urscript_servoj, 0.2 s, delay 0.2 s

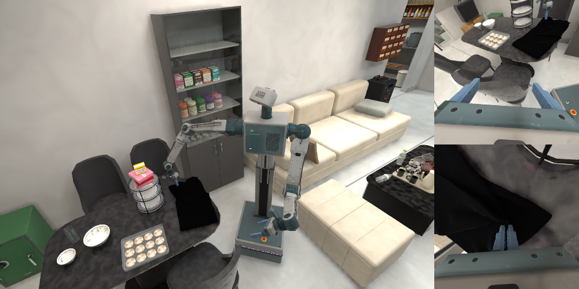R joints -47 74 65 119 -49 -40, 196 -747 812, 5 25 -97, -16 -95 -25, 3. L joints 35 -4 78 54 -102 -90, 665 27 1059, 0 -83 -56, -94 19 -29, 110. Torso joints 875. Camera 1448 114 2162, -79 -28 -55, -28 96 -8
servoj([-0.8155, 1.2833, 1.1373, 2.0716, -0.8617, -0.6926]) # right
rq_move(248) # right
servoj([0.6177, -0.0767, 1.3604, 0.9382, -1.7760, -1.5728]) # left
rq_move(0) # left
set_torso([0.875])

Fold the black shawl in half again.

servoj([-0.8044, 1.2664, 1.0084, 2.2689, -0.9037, -0.6902]) # right
rq_move(255) # right
